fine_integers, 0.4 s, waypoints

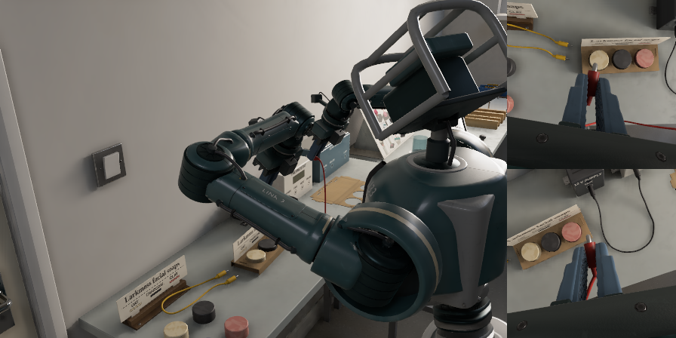R 429 -292 1126, 49 -8 -87, -16 -99 0, 11. L 436 -54 1127, 49 -10 -87, -19 -98 0, 11. Base. Camera -174 842 1604, 54 -75 -37, -82 -57 -4
42949,-29186,112605,29901,-2398,7900,1106,43571,-5377,112712,29718,-2820,7987,1068,0,0,0

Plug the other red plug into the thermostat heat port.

43873,-27423,113721,30365,-472,8065,38,43954,-3442,113692,30269,-506,8060,38,44,-56,2
